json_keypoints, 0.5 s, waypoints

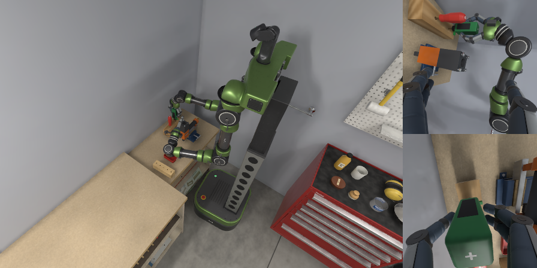R 623 -122 906, -1 0 -100, -99 11 1, 48, tips 0 -33 145, 12 32 146, -12 32 147. L 444 73 1024, 21 -92 -34, 8 -33 94, 126, tips 0 75 146, 12 -74 146, -12 -74 147. Base. Camera -116 1002 2218, 25 -60 -76, -88 -47 8
{"right": {"points": [624.2, -121.3, 1026.1, 657.3, -125.4, 905.8, 589.5, -118.0, 906.3], "thumb": [0.0, -33.1, 145.5], "index": [11.5, 32.3, 146.4], "middle": [-11.5, 32.3, 146.9]}, "left": {"points": [419.1, 182.6, 1064.5, 449.8, 48.4, 1092.2, 438.7, 96.9, 954.9], "thumb": [0.0, 75.5, 145.7], "index": [11.5, -73.6, 146.2], "middle": [-11.5, -74.2, 146.6]}, "base": [0.0, 0.0, 0.000]}

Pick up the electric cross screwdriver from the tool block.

{"right": {"points": [623.8, -121.5, 1013.5, 645.3, -124.2, 893.5, 601.4, -119.0, 893.6], "thumb": [0.0, -23.9, 145.0], "index": [11.5, 24.3, 146.4], "middle": [-11.5, 26.9, 146.4]}, "left": {"points": [419.1, 182.7, 1064.4, 449.8, 48.5, 1092.2, 438.6, 97.0, 954.8], "thumb": [0.0, 75.4, 145.8], "middle": [-11.5, -73.7, 146.1]}, "base": [-0.4, 0.3, 0.000]}
